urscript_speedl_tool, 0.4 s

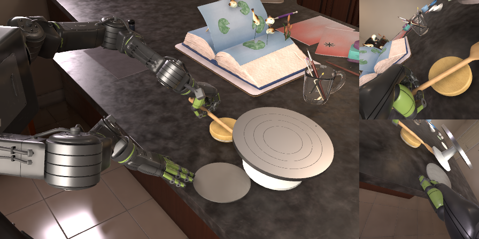R -82 807 852, 1 100 -1, 98 -1 22, 29, tips 55 104 74, 26 141 100, 5 155 100, -18 147 95, -40 121 88. L 79 764 1123, 9 99 8, -79 12 -60, 0, tips 19 -36 105, 19 -55 106, 7 -45 62, -10 -43 56, -22 -41 51. Camera 794, -1 57 82, 100 1 0

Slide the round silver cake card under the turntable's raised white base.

speedl(in_tool([-0.027, 0.075, 0.005, 0.00, 0.00, 0.00]), a=5) # right
rq_move(178) # right
set_thumb([0.000, 0.000, 0.000]) # right
set_index([0.000, 0.000, 0.000]) # right
set_middle([0.000, -0.001, -0.001]) # right
set_ring([0.000, 0.000, 0.000]) # right
set_little([0.000, 0.000, 0.000]) # right
speedl(in_tool([0.000, 0.000, 0.000, 0.00, 0.00, 0.00]), a=5) # left
rq_move(255) # left
set_thumb([0.000, 0.000, 0.000]) # left
set_index([0.000, 0.000, 0.000]) # left
set_middle([0.000, 0.000, 0.000]) # left
set_ring([0.000, 0.000, 0.000]) # left
set_little([0.000, 0.000, 0.000]) # left
